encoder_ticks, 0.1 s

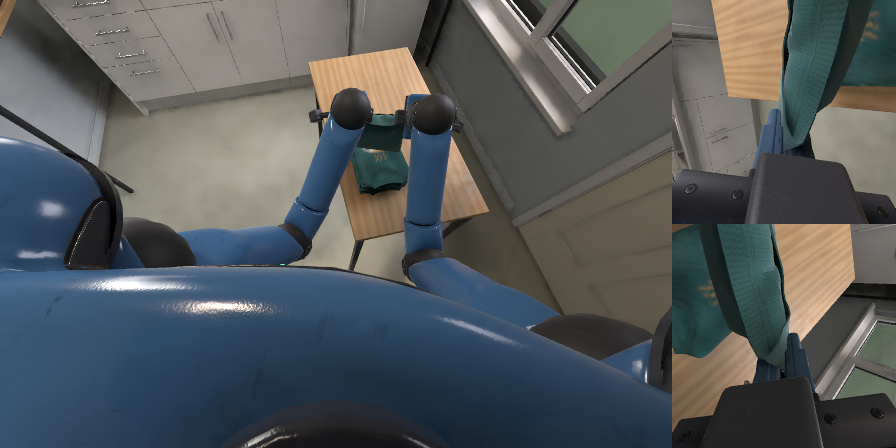R joints -17 22 116 -6 -94 -85, 625 -69 1107, 68 11 -72, 71 12 69, 8. L joints -22 21 117 -18 -97 -73, 608 71 1106, 69 4 -73, -73 -4 -69, 8. Torso joints 720. Base. Camera 86 12 1620, 36 8 -93, 21 -98 0
1850,2296,3363,1981,979,1084,8,1794,2287,3378,1849,943,1219,8,720,0,0,2048

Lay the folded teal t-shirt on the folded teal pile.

1873,2324,3310,2024,1006,1042,6,1787,2309,3333,1819,954,1256,4,720,0,0,2048
